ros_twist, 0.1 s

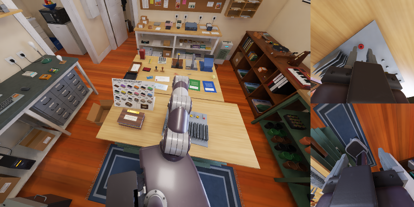R 255 -417 307, 1 -1 -100, -56 -83 0, 94. L 213 596 51, 0 0 -100, 94 33 0, 31. Base. Head 80 53. Camera -46 74 921, 10 59 -80, 99 -17 0

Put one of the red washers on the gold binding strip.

right_twist: {linear: {x: 0.000, y: 0.000, z: 0.000}, angular: {x: 0.00, y: 0.00, z: 0.00}}
right_gripper: {position: 0.094}
left_twist: {linear: {x: -0.010, y: -0.006, z: -0.037}, angular: {x: 0.00, y: 0.00, z: 0.00}}
left_gripper: {position: 0.031}
cmd_vel: {linear: {x: 0.000, y: 0.000}, angular: {z: 0.00}}
head: {pan: 0.00, tilt: 0.00}
